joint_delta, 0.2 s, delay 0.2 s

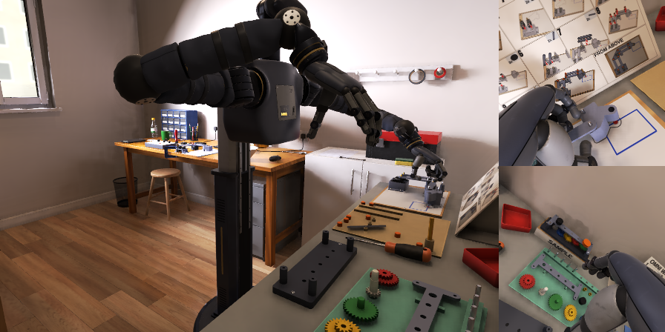R joints 106 89 -86 124 -100 77 -144, 447 -376 314, 0 0 -100, 100 0 0, 96, tips 15 -12 123, 21 106 124, 4 106 125, -13 107 122, -28 104 102. L joints 53 71 -72 107 61 -35 42, 534 298 81, 2 -27 -96, -99 10 -5, 21, tips 17 -22 107, 17 -72 108, 6 -44 74, -10 -40 66, -22 -40 59. Torso joints 727. Base. Camera 646 -942 388, -57 79 -22, 81 59 0

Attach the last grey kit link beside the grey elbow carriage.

R500500500500500500500500t500500500 L514410472601374403554499t500500500i500501500m500500500r500500500l501501501 B500500500
